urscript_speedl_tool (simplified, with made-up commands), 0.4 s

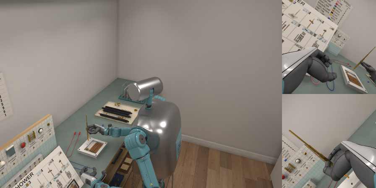R -354 976 1245, -83 0 -56, -56 0 83, 0, tips 18 36 106, 19 55 108, 6 44 65. L -260 1015 925, -4 26 96, 100 0 4, 31, tips 15 -23 125, 21 -70 125, 4 -70 125. Base. Camera 1125, 3 46 89, 100 -6 0

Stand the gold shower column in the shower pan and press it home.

right: speedl(in_tool([-0.038, -0.003, 0.013, 0.00, 0.00, 0.00]), a=5)
right: rq_move(255)
right: set_thumb([0.000, 0.000, 0.000])
right: set_index([0.000, 0.000, 0.000])
right: set_middle([0.000, 0.000, 0.000])
left: speedl(in_tool([0.000, 0.000, 0.000, 0.00, 0.00, 0.00]), a=5)
left: rq_move(172)
left: set_thumb([0.000, 0.000, 0.000])
left: set_index([0.000, 0.000, 0.000])
left: set_middle([0.000, 0.000, 0.000])
set_base([0.000, 0.000, 0.000])
